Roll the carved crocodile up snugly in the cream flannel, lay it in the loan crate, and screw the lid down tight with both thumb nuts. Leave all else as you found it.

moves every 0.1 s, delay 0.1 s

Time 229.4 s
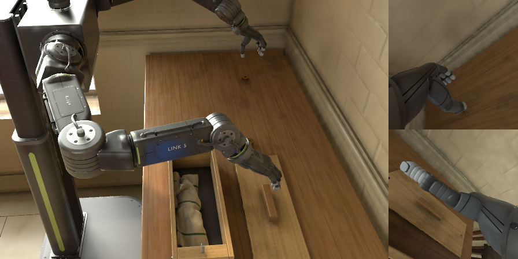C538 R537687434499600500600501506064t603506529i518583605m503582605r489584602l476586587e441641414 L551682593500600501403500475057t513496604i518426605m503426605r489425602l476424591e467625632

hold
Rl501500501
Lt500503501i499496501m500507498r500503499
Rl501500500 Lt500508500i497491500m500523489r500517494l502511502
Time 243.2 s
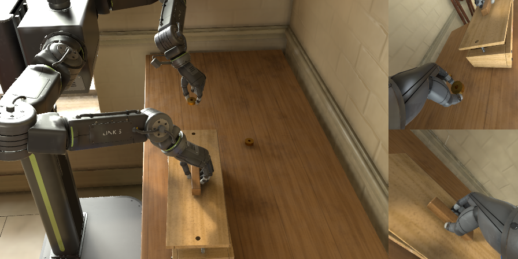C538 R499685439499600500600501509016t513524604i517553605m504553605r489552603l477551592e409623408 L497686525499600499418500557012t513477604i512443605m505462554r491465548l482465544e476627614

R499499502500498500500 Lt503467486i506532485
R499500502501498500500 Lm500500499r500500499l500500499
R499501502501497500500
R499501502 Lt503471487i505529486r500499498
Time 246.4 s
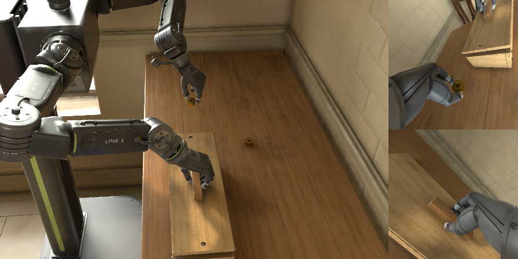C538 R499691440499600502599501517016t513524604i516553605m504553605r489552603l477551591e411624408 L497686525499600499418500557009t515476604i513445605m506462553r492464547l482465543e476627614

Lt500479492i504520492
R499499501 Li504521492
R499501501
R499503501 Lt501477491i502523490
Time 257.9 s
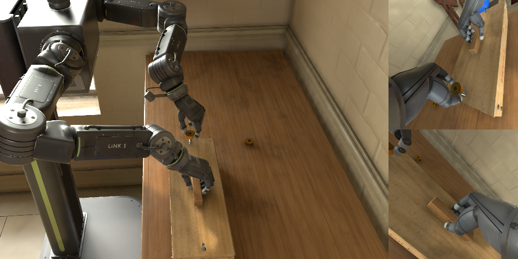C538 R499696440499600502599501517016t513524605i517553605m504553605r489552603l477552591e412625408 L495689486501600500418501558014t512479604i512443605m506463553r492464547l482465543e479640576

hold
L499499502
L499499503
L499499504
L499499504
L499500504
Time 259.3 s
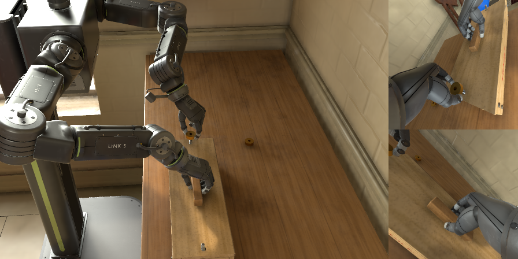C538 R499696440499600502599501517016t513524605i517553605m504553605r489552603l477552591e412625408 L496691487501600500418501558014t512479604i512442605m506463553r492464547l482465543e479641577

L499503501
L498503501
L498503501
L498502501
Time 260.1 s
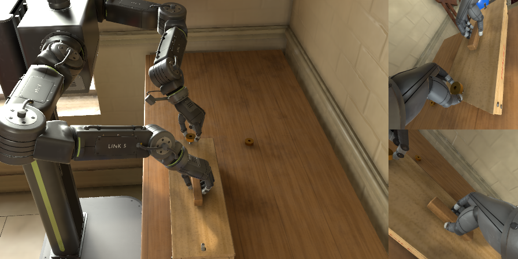C538 R500696440499600502599501517016t513524605i517553605m504553605r489552603l477552591e412625408 L495693487501600500418501558013t512478604i512442605m506463553r492464547l482465543e479642577

hold
L498500501
L498500500
L498501500
L499501500
L499501501
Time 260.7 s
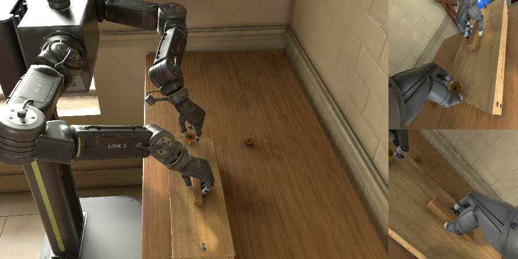C538 R500696440499600502599501517017t513524605i517553605m504553605r489552603l477552591e412625408 L495694487501600500418501558013t512478604i512442605m506463553r492464547l482465543e479642577

L499501501
L500501501
L500501501e499506499
L499501501e498510499
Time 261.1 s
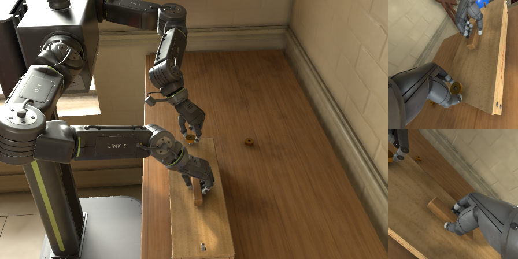C538 R499696440499600502599501517016t513524605i517553605m504553605r489552603l477552591e412625408 L496694487501600500418501558013t512478604i512442605m506463553r492464547l482465543e479643577

L498501501e498512500
L499499501e500499499
hold
L499498501
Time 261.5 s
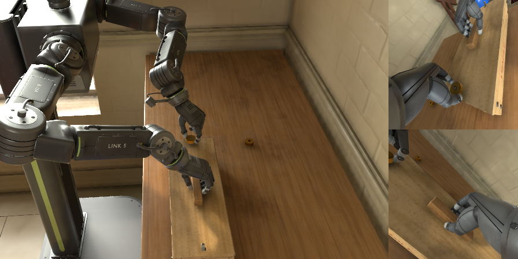C538 R499696440499600502599501517017t513524605i517553605m504553605r489552603l477552591e412625408 L496694487501600500418501558014t512479604i512442605m506463553r492464547l482465543e478644577

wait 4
L498499501
L497500501
hold
L497501501
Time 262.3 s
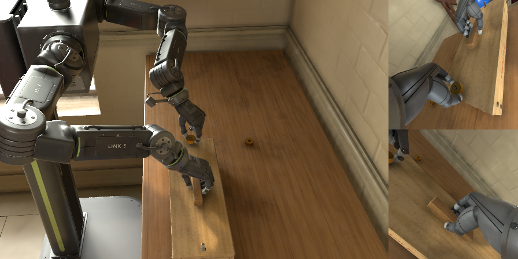C538 R500696440499600502599501517017t513524605i517553605m504553605r489552603l477552591e412625408 L495695487501600500418501558013t512478604i512442605m506463553r492464547l482465543e479643577

L498501501
L498499501
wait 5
Lt501490498i502510498
Lt500499499i500501499m500500501r500500501l500500501
Lt500505500i500495500m500500502r500501502
Lm500500503l500501502
Lr500500502
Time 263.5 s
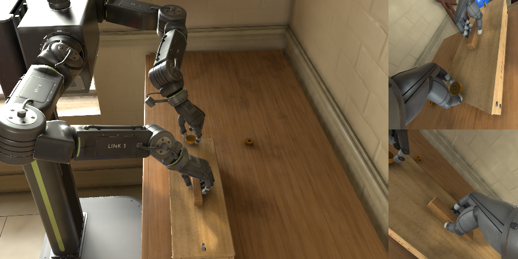C538 R499696440499600502599501517017t513524605i517553605m504553605r489552603l477552591e412625408 L495695487501600500418501558018t512481604i512438605m506463555r492465549l481465544e479644577

Lm500500502r500500502l501500502
hold
Lt500498500i500502500m500500501
Lt500493499i500507499m500500501r500500501l500500501
Lt501488498i501512498
Lt501487498i502513498m500500501
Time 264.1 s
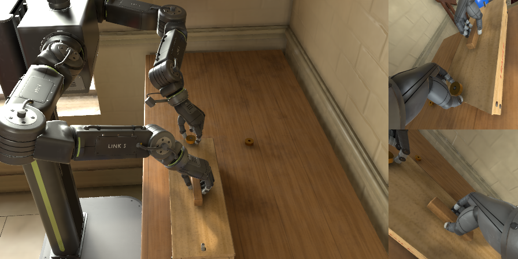C538 R499696440499600502599501517017t513524605i517553605m504553605r489552603l477552591e412625408 L495695487501600500418501558015t512479604i512440605m506463557r492465551l482466546e479644577

Lt498489498
Rt500523492i500485495m500495498r500498500 Li503512498
Lt497489497i504512497m500500501r500500501
Lt497488498i505513497
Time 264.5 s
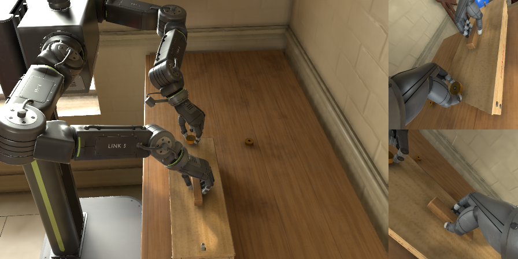C538 R499696440499600502599501517017t513524605i517553605m503553605r489552603l477552591e412625408 L495694487501600500418501558013t510477604i513441605m506463558r492465552l482466547e479644577

Lt497487498i505513497
Lt497486498i503514497
Lt499486498i502514496
Lt500486499i500515497
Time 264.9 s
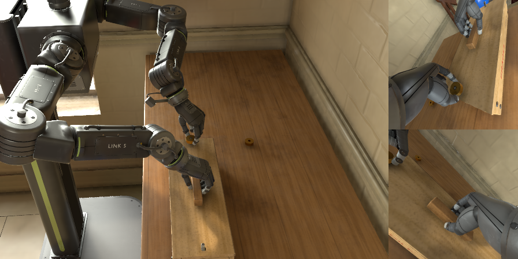C538 R499696440499600502599501517017t513524605i517553605m503553605r489552603l477552591e412625408 L495694487501600500418501558007t501473604i522443605m506463559r492465552l482466547e479644577

hold
Lt497500500i503503499
Lt496504500i505500499
Lt497505500i503499499
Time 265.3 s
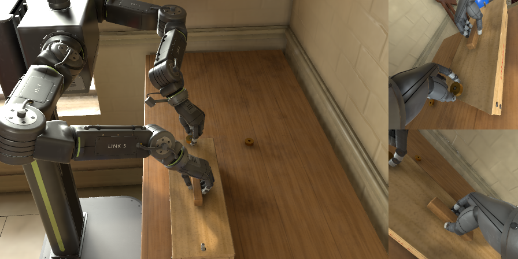C538 R499696440499600502599501517017t513524605i517553605m503553605r489552603l477552591e412625408 L495694487501600500418501558005t497471604i527445605m506463559r492465552l482466547e479644577

Lt502507500i497496500
Lt510508500i490493500
Lt515507500i486493500
Lt513504500i488497500
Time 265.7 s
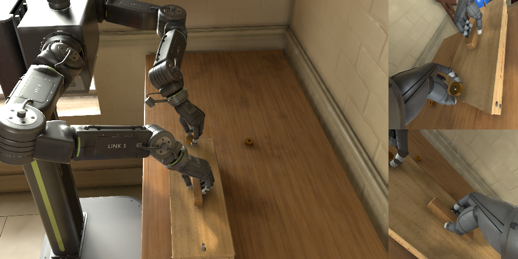C538 R499696440499600502599501517017t513524605i517553605m503553605r489552603l477552591e412625408 L495695487501600500418501558017t504480604i519439605m506463559r492465552l482466547e479644577

Lt508498499i493503499
Lt503491498i498510498
Lt502487498i501513498
Lt499488498i502512498
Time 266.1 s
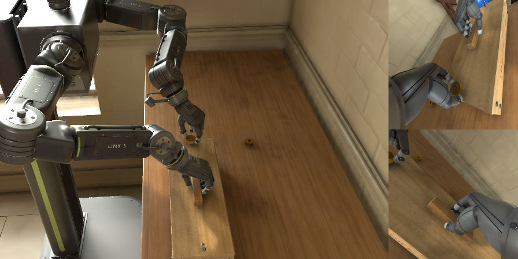C538 R499696440499600502599501517017t513524605i517553605m503553605r489552603l477552591e412625408 L495695487501600500418501558014t512478604i512441604m506463559r492465552l482466547e479644577

Lt498489498
Ri500485494r500497499 Lt498489497i503512497
Lt497488497i504512497
Lt497487498i505513497
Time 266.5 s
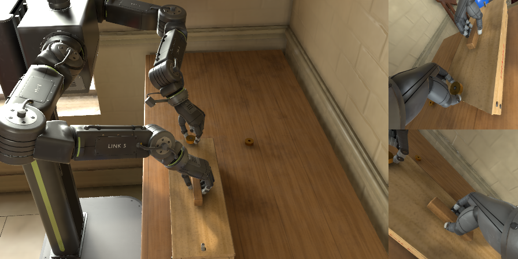C538 R500696440499600502599501517017t513524605i518553605m503553605r489552603l477552591e412625408 L495695487501600500418501558012t508477604i515442605m506463559r492465552l482466547e479644577

Lt497487498i504513497
Lt498486498i503514497
Lt500486498i501514497
Lt502487499i500514497
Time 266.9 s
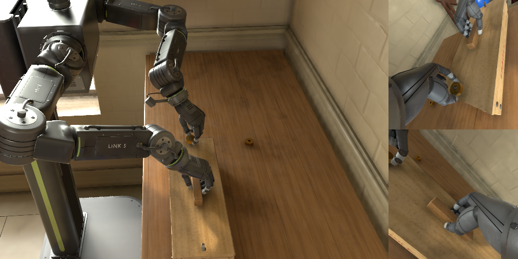C538 R500696440499600502599501517017t513524605i518553605m503553605r489552603l477552591e412625408 L495695487501600500418501558006t500472604i523444605m506463559r492465552l482466547e479644577

Lt497500500i503504499
Lt496503500i504501499
Lt496504500i503499499
Lt500506501i499497500
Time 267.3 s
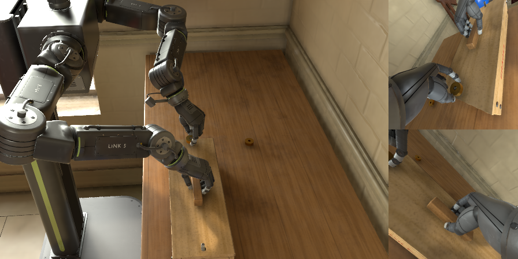C538 R499696440499600502599501517017t513524605i518553605m503553605r489552603l477552591e412625408 L495695487501600500418501558006t495473604i528445605m506463559r492465552l482466547e479644577

Lt507508500i493494500
Lt514508500i488493500
Lt515506500i487494500
Lt510501500i491500500
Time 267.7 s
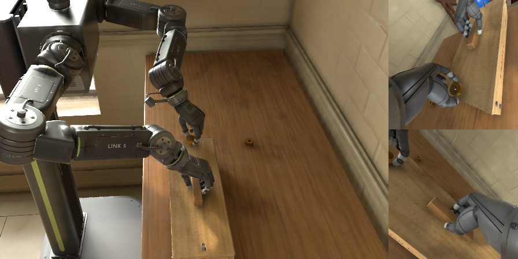C538 R499696440499600502599501517017t513524605i518553605m503553605r489552603l477552591e412625408 L495695487501600500418501558018t508481604i517438605m506463559r492465552l482466547e479644577

Lt505493499i496507499
Lt502488498i500513498
Lt498488498i501513498
hold
Lt498489497i503511497
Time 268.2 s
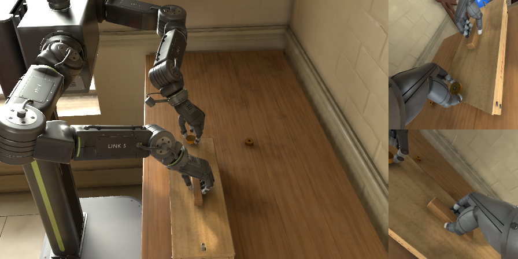C538 R499696440499600502599501517017t513524605i518553605m503553605r489552603l477552591e412625408 L495695487501600500418501558013t510478604i512442605m506463559r492465552l482466547e479644577

Lt498488497i504512497
Lt497487497i505512497
Lt497486498i505513497
Lt497486498
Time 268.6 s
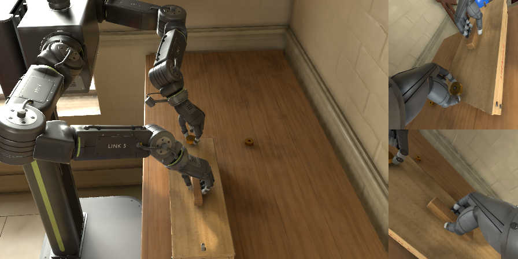C538 R499696440499600502599501517017t513524605i518553605m503553605r489552603l477552591e412625408 L495695487501600500418501558010t504476604i520443605m506463559r492465552l482466547e479644577

Lt499486498i502514497
Lt500486498i500514497
Lt496498500i503504500
Lt496500500i503501499
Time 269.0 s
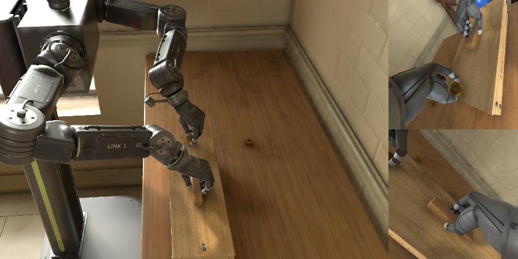C538 R499696440499600502599501517017t513524605i518553605m503553605r489552603l477552591e412625408 L495694487501600500418501558005t499472604i526446605m506463559r492465552l482466547e479644577

Lt495503500i504499499
Lt498504500i502498500
Lt504507500i496495500
Lt511508500i489493500
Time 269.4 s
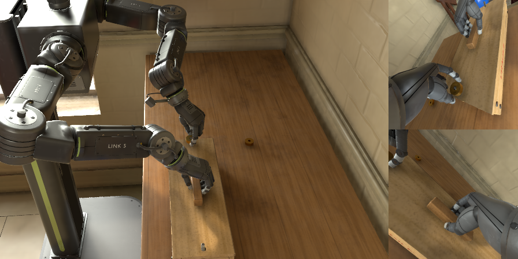C538 R499696440499600502599501517017t513524605i518553605m503553605r489552603l477552591e412625408 L495695487501600500418501558010t496476604i528444605m506463559r492465552l482466547e479644577

Lt514507500i485493500
Lt512503500i489497500
Lt507496499i494504499
Lt503490498i499511498
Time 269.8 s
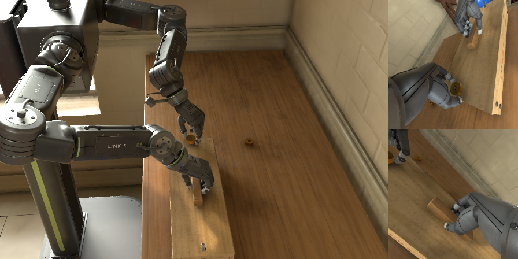C538 R499696440499600502599501517017t513524605i518553605m503553605r489552603l477552591e412625408 L495695487501600500418501558017t511481604i513439605m506463559r492465552l482466547e479644577

Lt502487498i501513498
Lt499489498i502512498
Lt498489498
Lt497489497i503511497
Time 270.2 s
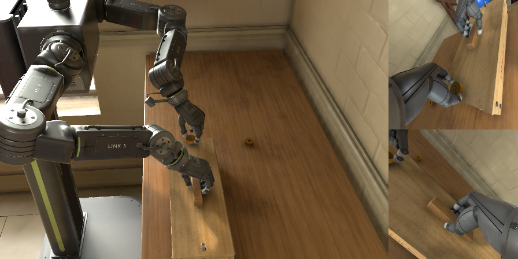C538 R499696440499600502599501517017t513524605i518553605m503553605r489552603l477552591e412625408 L495694487501600500418501558013t511478604i513442605m506463559r492465552l482466547e479644577

Lt497488497i504512497
Lt496487498i504512497
Lt497486498i504513497
Lt498486498i503514497
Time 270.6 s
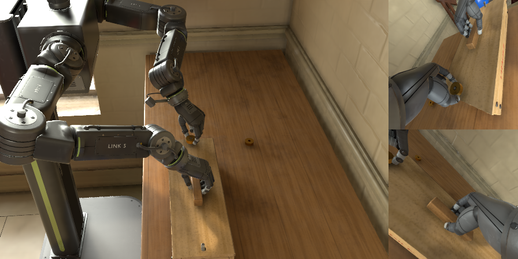C538 R499696440499600502599501517017t513524605i518553605m503553605r489552603l477552591e412625408 L495694487501600500418501558010t504475604i519443605m506463559r492465552l482466547e479644577

Lt500486498i502514497
Lt501487498i499514497
Lt496499500i503502500
Lt495502500i504499500
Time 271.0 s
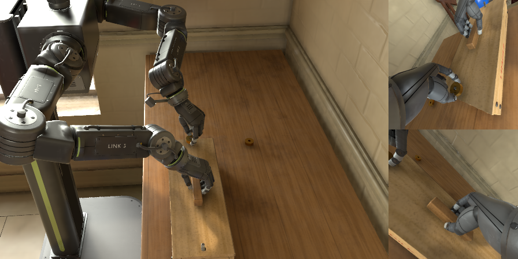C538 R499696440499600502599501517017t513524605i518553605m503553605r489552603l477552591e412625408 L495694487501600500418501558005t498472604i527446605m506463559r492465552l482466547e479644577

Lt495504500
Lt501506500i499496499
Lt508508500i492493500
Lt514508500i486492500
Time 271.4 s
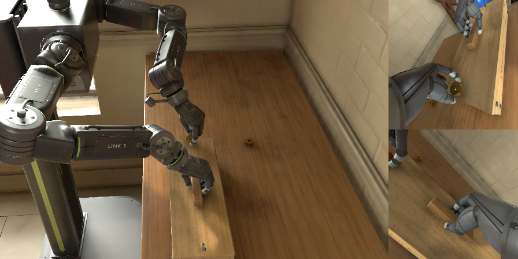C538 R499696440499600502599501517017t513524605i518553605m503553605r489552603l477552591e412625408 L495695487501600500418501558012t499477604i526442605m506463559r492465552l482466547e479644577

Lt513506500i486495500
Lt509499499i492502499
Lt504492499i497509499
Lt502487498i500513498
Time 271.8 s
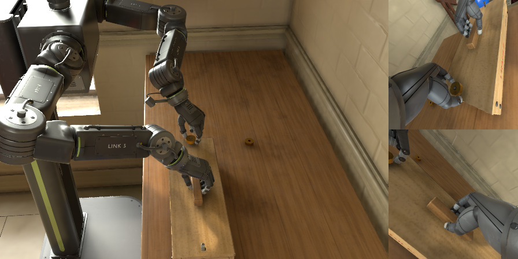C538 R499696440499600502599501517017t513524605i518553605m503553605r489552603l477552591e412625408 L495695487501600500418501558015t512479604i513440605m506463559r492465552l482466547e479644577

Lt499489498i502512498
hold
Lt498489497i503511497
Rt501523491m500496498r501496499 Lt497489497i504512497
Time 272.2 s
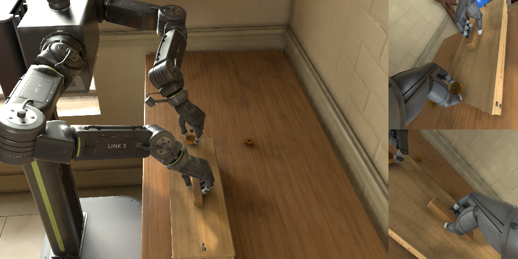C538 R499696440499600502599501517017t513524605i518553605m503553605r489552603l477552591e412625408 L495695487501600500418501558012t510477604i514442605m506463559r492465552l482466547e479644577

Lt496488498i504512497
Lt496487498i504513497
Lt497486498i503513497
Lt499486498i502514497
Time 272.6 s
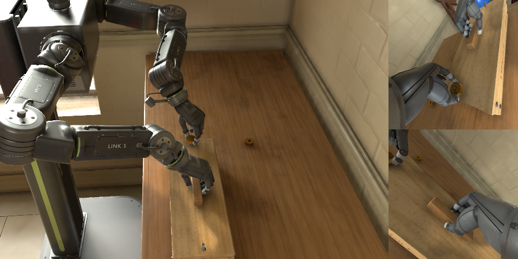C538 R499696440499600502599501517017t513524604i518553605m503553605r490552603l477552591e412625408 L495694487501600500418501558008t502474604i522444605m506463559r492465552l482466547e479644577

Li500514497
Lt496498500i503504500
Lt495501500i504501499
Lt495503500i504499499
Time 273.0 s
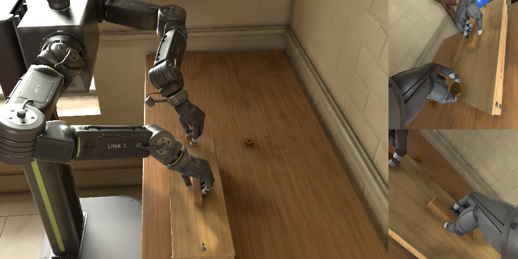C538 R499696440499600502599501517017t513524604i518553605m503553605r490552603l477552591e412625408 L495695487501600500418501558005t497472604i528446605m506463559r492465552l482466547e479644577

Lt499505500i501497499
Lt505507500i494494500
Lt512508500i488492500
Lt515507500i486494500
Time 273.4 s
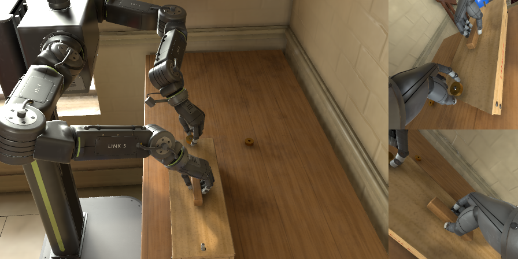C538 R499696440499600502599501517017t513524604i518553605m503553605r490552603l477552591e412625408 L495695487501600500418501558015t501479604i523440605m506463559r492465552l482466547e479644577

Lt511502500i490499500
Lt506495499i495506499
Lt502488498i499512499
Lt501487497i501513498
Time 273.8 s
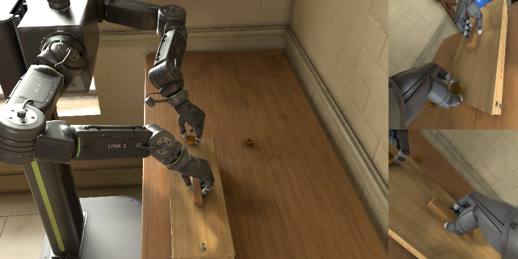C538 R499696440499600502599501517017t513524604i518553605m503553605r490552603l477552591e412625408 L495695487501600500418501558013t512478604i513441605m506463559r492465552l482466547e479644577

Lt498490498
Li503511497
Lt497489498i504511497
Lt496488498i504512497
